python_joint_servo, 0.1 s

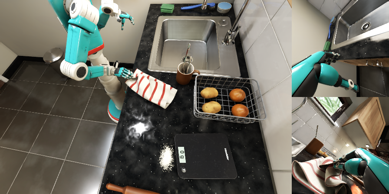R joints -52 22 -17 105 -101 -90 147, 98 -286 48, 61 -62 -50, 14 -53 83, 0, tips 9 29 83, 15 33 83, 2 34 84, -9 28 81, -18 30 72. L joints 17 -3 -53 128 -21 -115 42, 253 -25 129, 0 0 -100, -100 0 0, 63, tips 10 8 81, 14 -69 82, 3 -70 83, -8 -70 80, -19 -69 68. Torso joints 449. Camera -58 -731 625, 21 43 -88, 81 -58 -9
right.servo_j([-0.906, 0.378, -0.294, 1.833, -1.765, -1.567, 2.558])
right.gripper.move(0.000)
right.move_thumb(0.009, 0.029, 0.083)
right.move_index(0.015, 0.033, 0.083)
right.move_middle(0.002, 0.034, 0.084)
right.move_ring(-0.009, 0.028, 0.081)
right.move_little(-0.018, 0.030, 0.072)
left.servo_j([0.305, -0.044, -0.931, 2.241, -0.371, -2.007, 0.725])
left.gripper.move(0.063)
left.move_thumb(0.010, 0.008, 0.081)
left.move_index(0.014, -0.069, 0.082)
left.move_middle(0.003, -0.070, 0.083)
left.move_ring(-0.008, -0.070, 0.080)
left.move_little(-0.019, -0.069, 0.068)
torso.move(0.449)

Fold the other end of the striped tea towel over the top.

right.servo_j([-0.904, 0.346, -0.282, 1.882, -1.741, -1.589, 2.565])
right.move_thumb(0.012, 0.044, 0.077)
right.move_index(0.014, 0.026, 0.080)
right.move_middle(0.003, 0.028, 0.081)
right.move_ring(-0.008, 0.029, 0.080)
right.move_little(-0.018, 0.031, 0.072)
